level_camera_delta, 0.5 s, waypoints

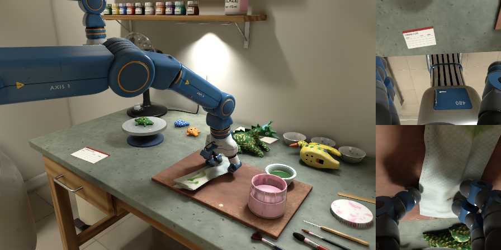R 107 454 804, 11 98 19, -69 -6 72, 41, tips 0 -32 116, 15 34 118, -15 28 117. L -280 193 915, 0 100 0, 78 0 -63, 115, tips 0 72 116, 15 -71 117, -15 -71 117. Camera 491, 0 37 93, 100 1 0

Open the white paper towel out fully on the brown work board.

R496486496499500500487t500506501i500492500m500494500 L501500500
